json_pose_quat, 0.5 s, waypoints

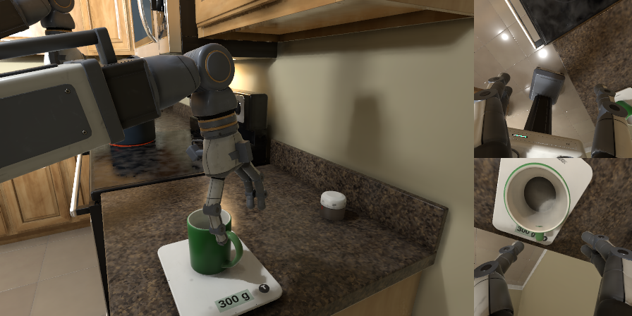R 446 -445 128, 5 -21 -98, 96 -25 10, 91, tips 0 -55 146, 12 52 146, -12 53 147. L 594 55 275, 0 0 -100, 22 -97 0, 126, tips 0 75 145, 12 -74 147, -12 -74 147. Camera 42 -574 371, 90 30 -31, 32 -95 0
{"right": {"position": [0.446, -0.445, 0.128], "rotation": [0.097, 0.788, 0.606, -0.045], "gripper": 0.091, "thumb": [0.000, -0.055, 0.146], "index": [0.012, 0.052, 0.146], "middle": [-0.012, 0.053, 0.147]}, "left": {"position": [0.594, 0.055, 0.275], "rotation": [0.001, 0.994, 0.113, 0.000], "gripper": 0.126, "thumb": [0.000, 0.075, 0.145], "index": [0.012, -0.074, 0.147], "middle": [-0.012, -0.074, 0.147]}}

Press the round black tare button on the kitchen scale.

{"right": {"position": [0.438, -0.504, 0.084], "rotation": [0.042, 0.789, 0.605, 0.104], "gripper": 0.057, "thumb": [0.000, -0.042, 0.146], "index": [0.012, 0.029, 0.146], "middle": [-0.012, 0.030, 0.147]}}
